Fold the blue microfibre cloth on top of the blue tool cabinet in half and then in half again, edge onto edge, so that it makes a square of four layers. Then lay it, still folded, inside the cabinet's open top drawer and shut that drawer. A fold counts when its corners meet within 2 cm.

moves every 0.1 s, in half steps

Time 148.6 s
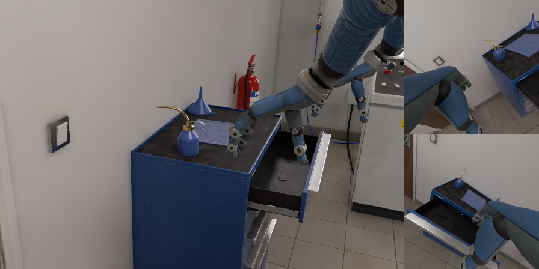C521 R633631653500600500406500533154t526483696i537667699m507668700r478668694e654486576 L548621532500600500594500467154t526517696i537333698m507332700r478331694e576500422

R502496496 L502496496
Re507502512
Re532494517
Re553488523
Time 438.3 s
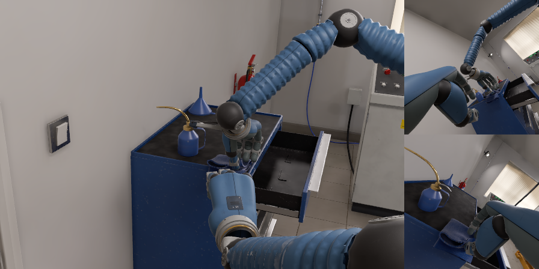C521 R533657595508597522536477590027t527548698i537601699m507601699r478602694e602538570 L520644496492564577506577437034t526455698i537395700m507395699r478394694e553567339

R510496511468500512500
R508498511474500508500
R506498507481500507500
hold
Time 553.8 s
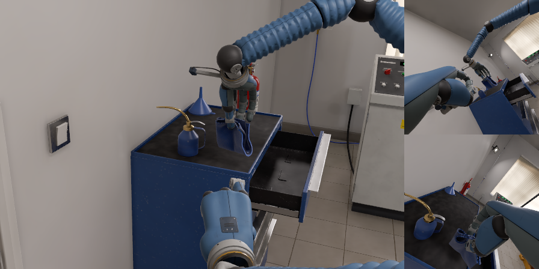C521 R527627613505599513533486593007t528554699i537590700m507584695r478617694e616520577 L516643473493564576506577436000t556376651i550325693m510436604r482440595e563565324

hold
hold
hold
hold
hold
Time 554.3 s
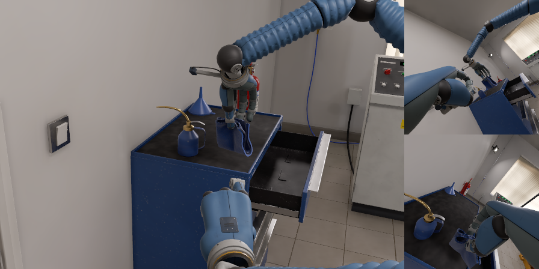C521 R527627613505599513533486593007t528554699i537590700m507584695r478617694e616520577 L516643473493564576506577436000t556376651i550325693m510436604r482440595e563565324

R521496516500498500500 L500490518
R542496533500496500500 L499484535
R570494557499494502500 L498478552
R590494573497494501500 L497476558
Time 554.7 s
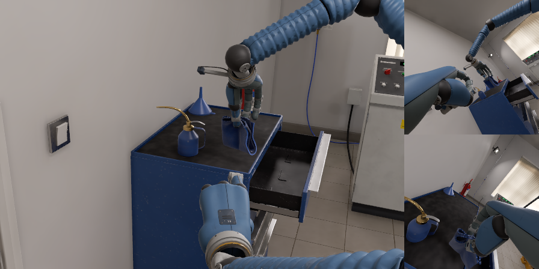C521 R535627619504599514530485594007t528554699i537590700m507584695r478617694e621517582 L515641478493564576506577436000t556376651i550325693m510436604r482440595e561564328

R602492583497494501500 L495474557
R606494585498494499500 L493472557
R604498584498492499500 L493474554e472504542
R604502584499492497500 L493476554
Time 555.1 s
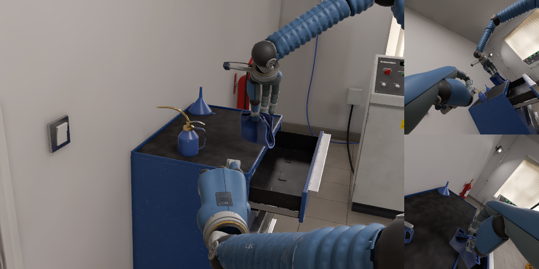C521 R552627633502599513525487596007t528554699i537590700m507584695r478617694e638510594 L514637489493565576506576436000t556376651i550325693m510436604r482440595e557562334

R603506586501492498500 L492476556
R606510585501490498500 L494476555
R606514585501490498500 L494476550
R606516585501490498500 L496478542
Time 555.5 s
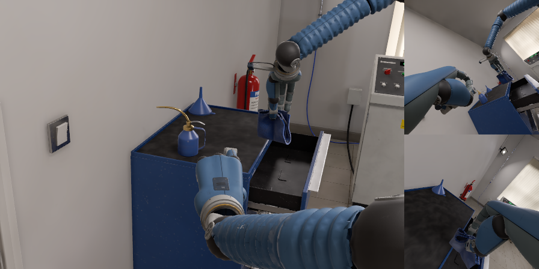C521 R571629649501599513518487597006t528554699i537590700m507583695r478617694e657508606 L512634498494565576506576436000t556376651i550325693m510436604r482440595e553562341

R602518583501490498500 L497484525
R598522579501490498500
R582532565501492498500
R563542549504494497500 L502496496
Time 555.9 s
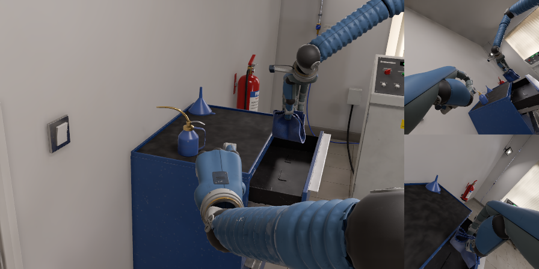C521 R587635662500599512511488599006t528554699i537590700m507583695r478617694e675510615 L512632501493565576506576436000t556376651i550325693m510436604r482440595e552561343

R542552533
R526558521
R515562511
R509564504504500500500
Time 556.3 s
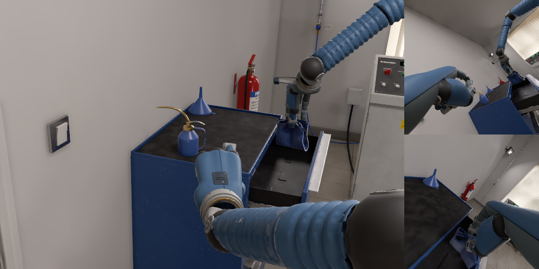C521 R591646666502599514510486598006t529554699i537590700m507583695r478617694e676515619 L512633501493564576506577436000t556376651i550325693m510436604r482440595e552562343

R508564502
R508566502
R506566501502500501500
R506566501503500499500
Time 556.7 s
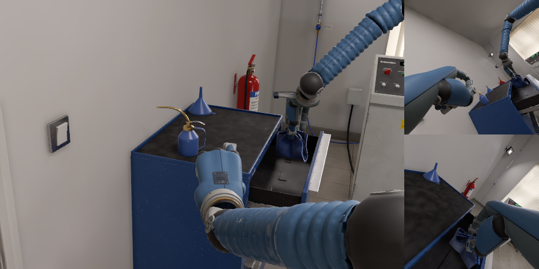C521 R592658667502599515510485598006t529554699i537590700m507583695r478617694e670520621 L512632501493564576506577436000t556376651i550325693m510436604r482440595e552562343

R506566501
R504564500
R503558495504500502500
R499550488508500502500
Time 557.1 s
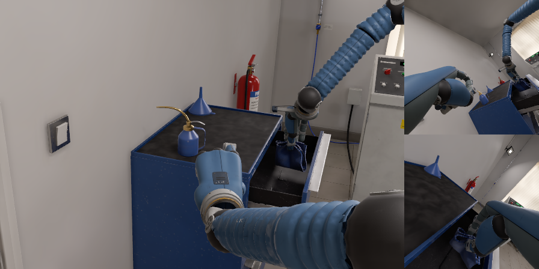C521 R593670668502598517510483598006t528554699i537590700m507583695r478617694e663527622 L512632501493564576506577436000t556376651i550325693m510436604r482440595e552562343

R496540480513500501500
R494536475513500500500
R494532471513500500500
R492530470513500500500e432540484
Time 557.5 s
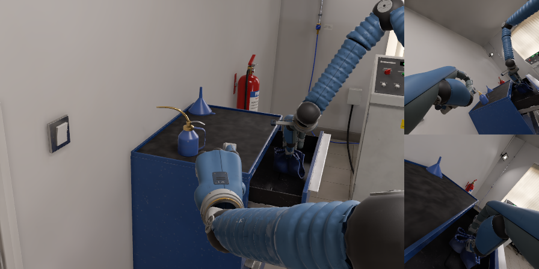C521 R591677664502597525511475596006t528554699i537590700m507583695r478617694e653531620 L512632501493564576506577436000t556376651i550325693m510436604r482440595e552562343

R492528470512500499500
R492526470512498499500
R494526471510498498500
R492524470510500498500
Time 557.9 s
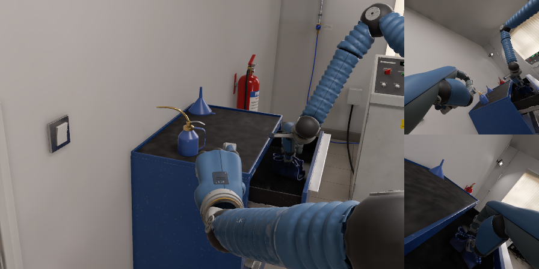C521 R590682660503595533510467594006t528555699i537590700m507584695r478617694e643537618 L512632501493564576506577436000t556376651i550325693m510436604r482440595e552562343

R490524469510500498500
R489524471510500498500
R491524472510500498500
R493522472509500500500
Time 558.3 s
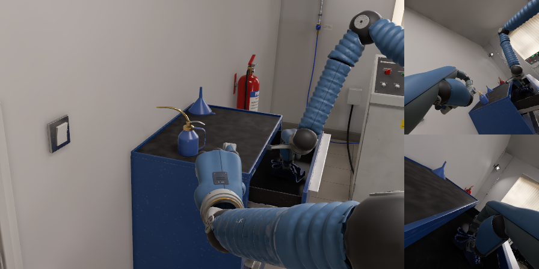C521 R588687655504592538510461592006t528555699i537590700m507584695r478617694e633542613 L512632501493564576506577436000t556376651i550325693m510436604r482440595e552562343

R495520473509500500500
R495520473509500500500
R494520475509498500500
R492520474509498500500
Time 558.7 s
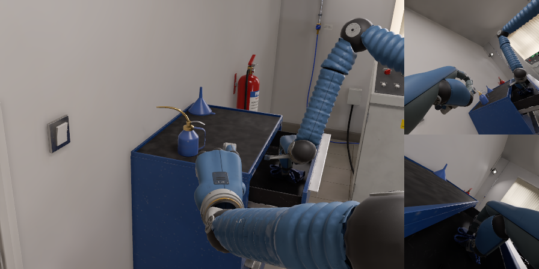C521 R586691651504590544509456589006t528555699i537590700m507584695r478617694e626548609 L512632501493564576506577436000t556376651i550325693m510436604r482440595e552562343

R494518475
R493516477504500500500
R494512480
R495508482
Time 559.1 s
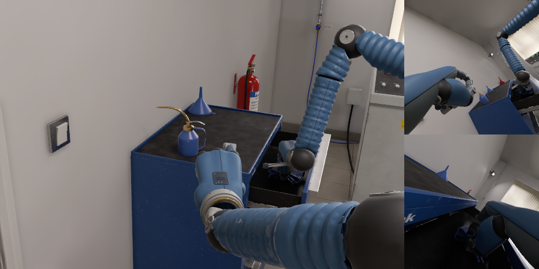C521 R585694648505588546509453588006t528555699i537590700m507584695r478617694e620553606 L512632501493564576506577436000t556376651i550325693m510436604r482440595e552562343

R497504488
hold
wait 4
R501496498 L501498498
R498494495
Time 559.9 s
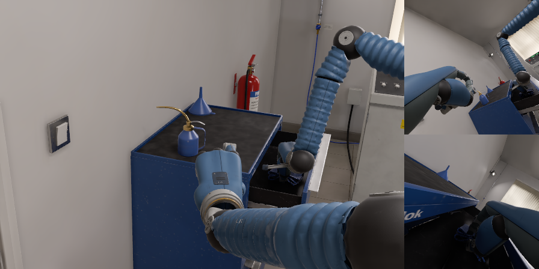C521 R584695647504589546509454588006t528555699i537590700m507584695r478617694e620554605 L512632501493564576506577436000t556376651i550325693m510436604r482440595e552562343

L502498496
hold
hold
hold
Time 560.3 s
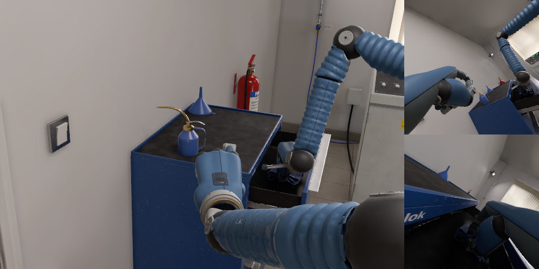C521 R584695646504589546509454588006t528555699i537590700m507584695r478617694e619553605 L512633500493564576506577436000t556376651i550325693m510436604r482440595e552562343

Rt499499500
Rt499497499
hold
Rt499497499
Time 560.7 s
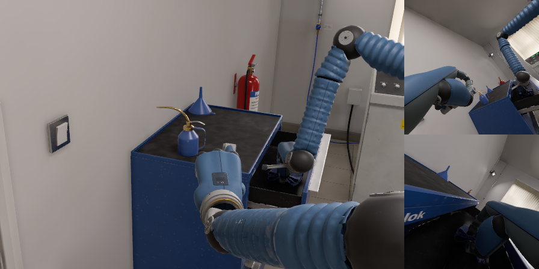C521 R584695646504589546509454588009t528551698i537589700m507582695r478617694e619553605 L512633500493564576506577436000t556376651i550325693m510436604r482440595e552562343

hold
hold
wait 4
Ri500495498m501495497
hold
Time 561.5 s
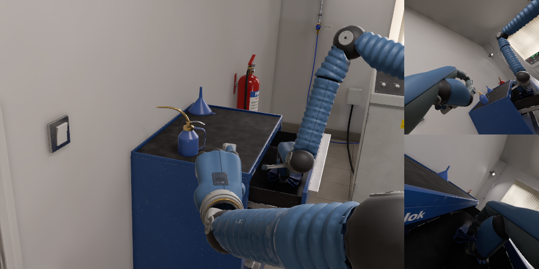C521 R584695646504589546509454588009t528549698i537586699m508580693r478617694e619553605 L512633500493564576506577436000t556376651i550325693m510436604r482440595e552562343

Ri500495498m500495497
Ri500496498m500495497
Rm500495497
Ri500496498m500495497
Rm500495497
Ri499496498
Rm501495497
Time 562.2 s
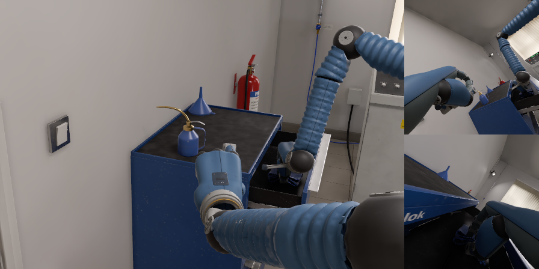C521 R584695646504589546509454588006t527547698i537582696m508576691r478617694e619553605 L512633500493564576506577436000t556376651i550325693m510436604r482440595e552562343

Rt500503500
Ri500496498
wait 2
Ri500496498
Rt499497499
hold
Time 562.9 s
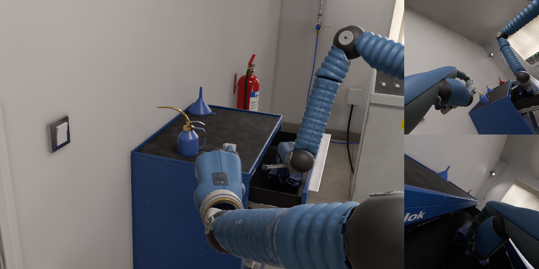C521 R584695646504589546509454588006t527545699i537580695m508574690r478617694e619553605 L512633500493564576506577436000t556376651i550325693m510436604r482440595e552562343

hold
Rt499501500m500498498
Ri500498499
Rm500498498
Rm500498498
Ri500498499
Rm500498498
hold
Ri499498499m500498498
hold
Rm500498498
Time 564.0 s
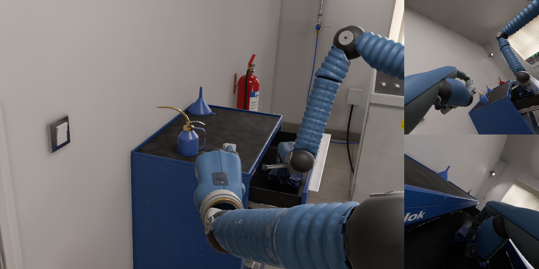C521 R584695646504589546509454588007t527541699i536577694m508571686r478617694e619553605 L512633500493564576506577436000t556376651i550325693m510436604r482440595e552562343

hold
hold
Ri500497499m501497498
hold
Rt500502500
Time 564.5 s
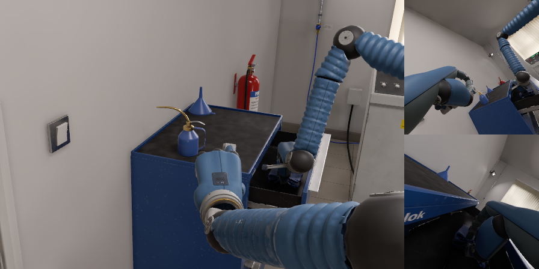C521 R584695646504589546509454588007t527541699i536576694m509570686r478617694e619553605 L512633500493564576506577436000t556376651i550325693m510436604r482440595e552562343

Ri500499499m500497498
hold
Ri500499499
Ri500498499
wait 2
R504486506503502499500i500498499
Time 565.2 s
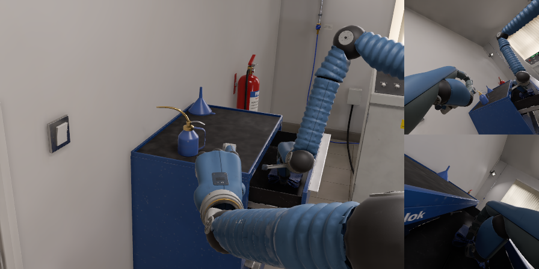C521 R584695646504589546509454588007t527540699i537576693m509570685r478617694e619553605 L512633500493564576506577436000t556376651i550325693m510436604r482440595e552562343

R507474514
R510462522
R511458527
R514456531
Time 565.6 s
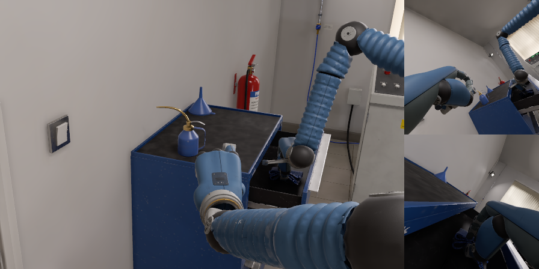C521 R585690649505588547510453588007t527540699i537576693m509570685r478617694e622549606 L512633500493564576506577436000t556376651i550325693m510436604r482440595e552562343

R516452536498500499500e537470524
R516450541494502499500e550462530
R516450545490502502500
R517450548486502502500
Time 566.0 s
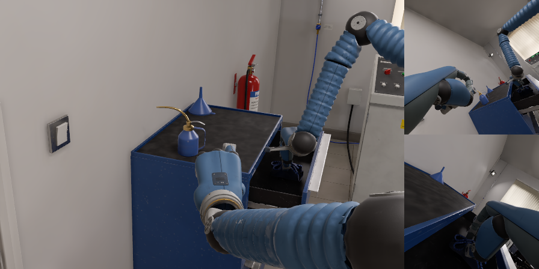C521 R587682656505590543510456589007t527540699i537576693m509570685r478617694e631542611 L512633501493564576506577436000t556376651i550325693m510436604r482440595e552562343

R519452549484500501500
R517452548483500503500i500498499
R518454546483500503500
R515456543486500502500
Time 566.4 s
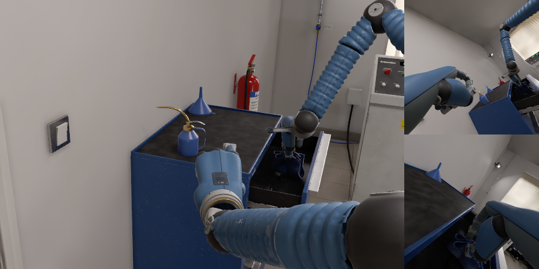C521 R590675664504594533510467594007t527540699i537575693m509570685r478617694e646533618 L512633501493564576506577436000t556376651i550325693m510436604r482440595e552562343

R514458537488500501500
R511460529
R510464522m500498498
R507474512
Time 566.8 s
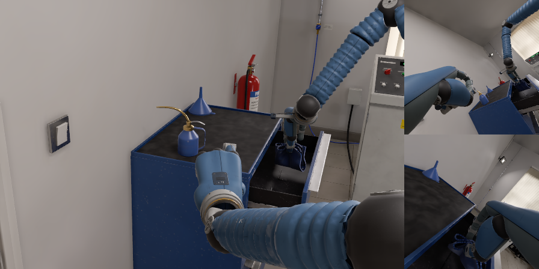C521 R592669670503596527510473596006t527540699i537575692m510569685r478617694e657528620 L512633501493564576506577436000t556376651i550325693m510436604r482440595e552562343

R505486504
Ri500499499m499498498
hold
hold
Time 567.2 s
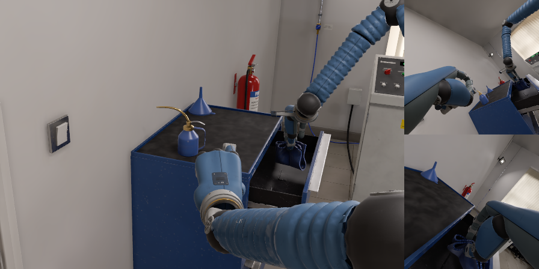C521 R593668671504596528511472595006t527540699i537575692m509569684r478617694e657527620 L512633501493564576506577436000t556376651i550325693m510436604r482440595e552562343

Rm500498498
Ri500498499
R502494496
Rm499497498
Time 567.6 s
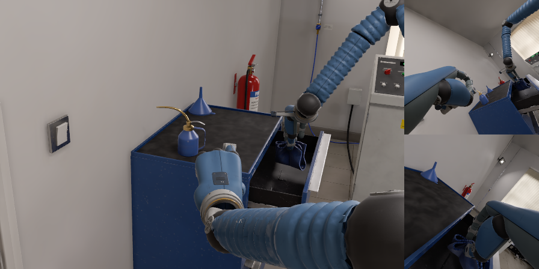C521 R593668671504596528511472595006t527540699i537574692m510570684r478617694e657527620 L512633501493564576506577436000t556376651i550325693m510436604r482440595e552562343

hold
R502494496
hold
Rm499498498
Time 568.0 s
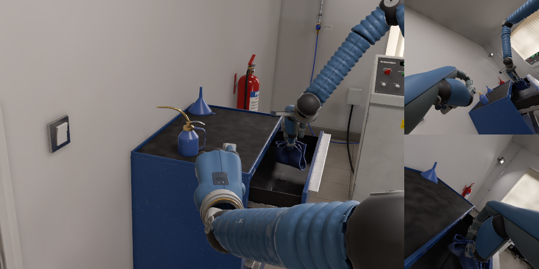C521 R592667671504596528511472595006t527540699i537574692m509569684r478617694e657527620 L512633501493564576506577436000t556376651i550325693m510436604r482440595e552562343

hold
Rm500498498
Rm501498498
hold
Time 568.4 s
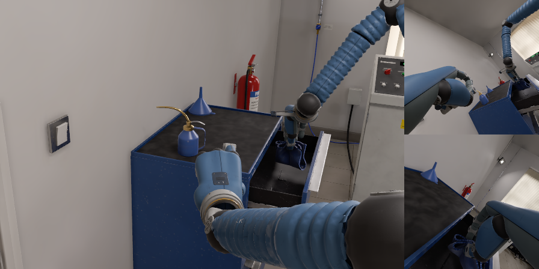C521 R592667671504596528511472595006t527540699i537574692m509569683r478617694e657527620 L512633501493564576506577436000t556376651i550325693m510436604r482440595e552562343

hold
Rm501498498
hold
hold
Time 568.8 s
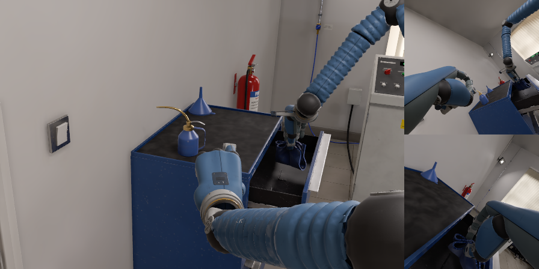C521 R592667671504596528511472595005t527540699i537574692m508568682r478617694e657527620 L512633501493564576506577436000t556376651i550325693m510436604r482440595e552562343

Rm501498498
hold
hold
Rm501498498
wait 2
Rm501498498
hold
Rr499497501
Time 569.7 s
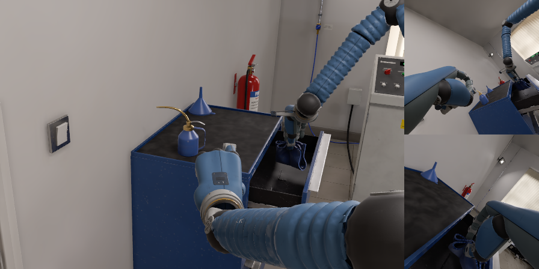C521 R592667671504596528511472595005t527540699i537574692m509568681r478617694e657527620 L512633501493564576506577436000t556376651i550325693m510436604r482440595e552562343

hold
Rm501498498r499497500
Rr499496500
Rr499496500
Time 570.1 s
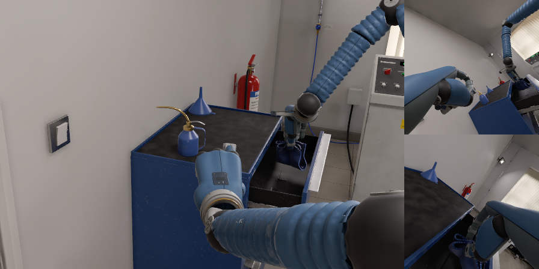C521 R592667671504596528511472595005t527540699i537574692m509568681r476612694e657527620 L512633501493564576506577436000t556376651i550325693m510436604r482440595e552562343

Rr499496500
Rt500503500m501498498r500496500
Rr500496499
Rr500496499
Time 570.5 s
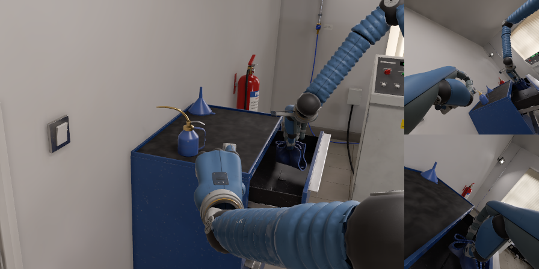C521 R592667671504596528511472595005t527540699i537574692m509567681r476607694e657527620 L512633501493564576506577436000t556376651i550325693m510436604r482440595e552562343

Rt500502500r500496499
Rm501498498r500496500
hold
Rr501496500
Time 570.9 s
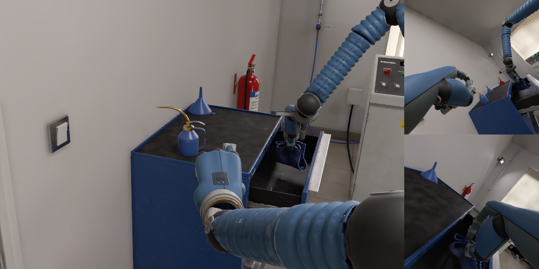C521 R592667671504596528511472595006t527539700i537574692m509567680r476603694e657527620 L512633501493564576506577436000t556376651i550325693m510436604r482440595e552562343

Rm501498498r501496499
R502496496497500501500r501496499
R502496496490502502500r501496499
R500498496483502503500r500496499
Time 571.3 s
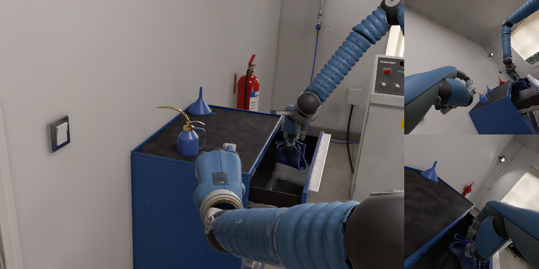C521 R592668671503597525511475596006t527539700i537574692m509567680r477598693e658527621 L512633501493564576506577436000t556376651i550325693m510436604r482440595e552562343

R499498493471504504500r500496499
R500500491464504505500r500496499
R498500490459506507500r501497500
R498502490459506507500i499498499m500499498r501497500
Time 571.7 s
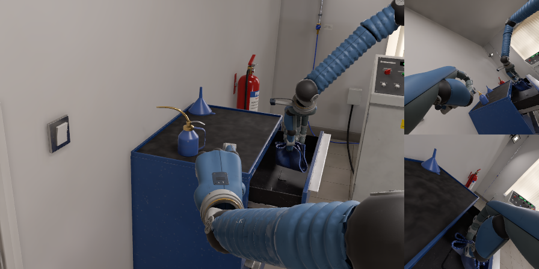C521 R592669668501600503515497599006t527539700i537574692m509566679r477594692e668528625 L512632501493564576506577436000t556376651i550325693m510436604r482440595e552562343

R496502489459506507500r501496499
R496504489457504507500r501496499
R496504489458504509500i500499499m500498497r500496499
R499506488458504509500t500503499r500496499
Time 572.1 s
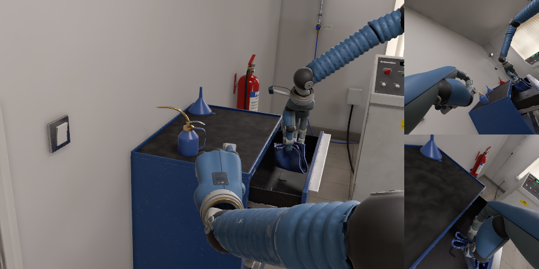C521 R590670665496597477518523596005t526539700i536573691m509566678r478589691e678533630 L512633501493564576506577436000t556376651i550325693m510436604r482440595e552562343

R500508487458506509500r500496499
R499508484458506509500i500498498m500498497r501496499
R499508484459506512500r501496499
R499510484459506512500r501496499
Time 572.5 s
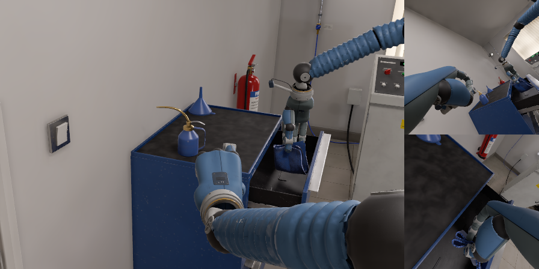C521 R589672661490588453519548586005t526538699i536572690m509565675r479584690e685543635 L512633501493564576506577436000t556376651i550325693m510436604r482440595e552562342

R500510487462506511500i500497498m500498497r500497499
R500508487465506508500
R501506489474504508500
R500502491484504506500i500497498m500498498
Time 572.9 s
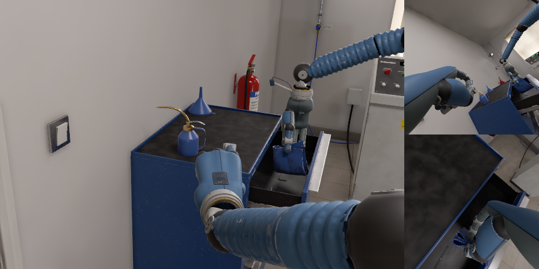C521 R588674659484575436518566573004t526538699i536571689m509565674r479582689e688552638 L512633501493564576506577436000t556376651i550325693m510436604r482440595e552562342

hold
hold
Ri500497498
hold
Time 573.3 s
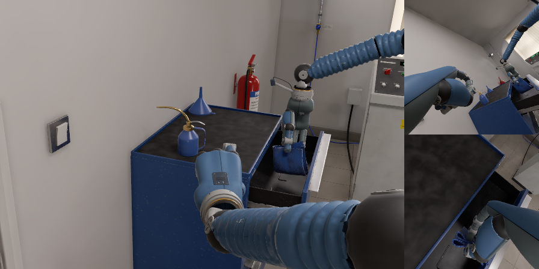C521 R588674658483574435518567572004t526538699i537571688m509564673r479582689e689553638 L512633501493564576506577436000t556376651i550325693m510436604r482440595e552562342

hold
R504496497500500500500
hold
hold
hold
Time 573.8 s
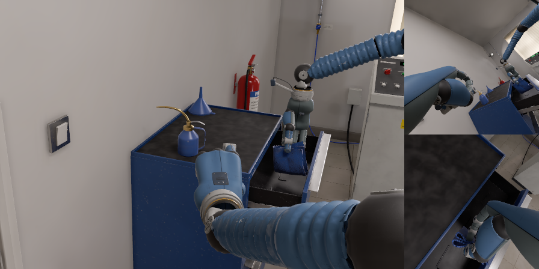C521 R588674658483574435518567572004t526538699i537571688m509564673r479582689e689553638 L512633501493564576506577436000t556376651i550325693m510436604r482440595e552562342

R502494496
hold
hold
R504494500507500499500
R505490503515502500500
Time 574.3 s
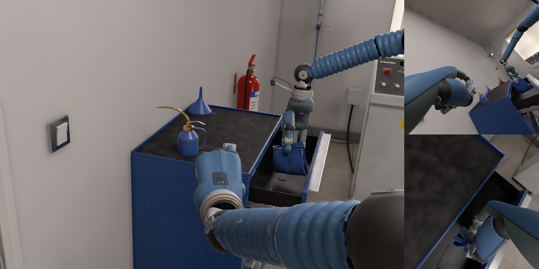C521 R588674658483575435518567572004t526538699i537571688m509564673r479582689e689553638 L512633501493564576506577436000t556376651i550325693m510436604r482440595e552562342

R508486506529504500500
R508482506537504502500
R509482509542506500500
R509482509542506500500
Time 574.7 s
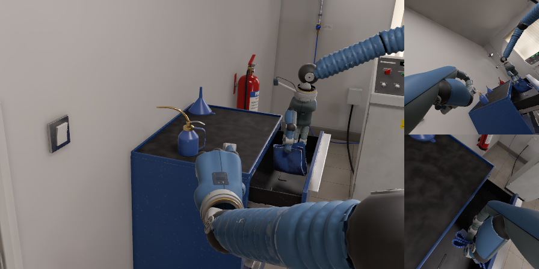C521 R589673661481586452520551584004t526538699i537571688m509564673r479582689e693547637 L512632501493564576506577436000t556376651i550325693m510436604r482440595e552562343

R508484511545506499500
R509484509545506499500
R509484509544504496500
R509484509544504496500
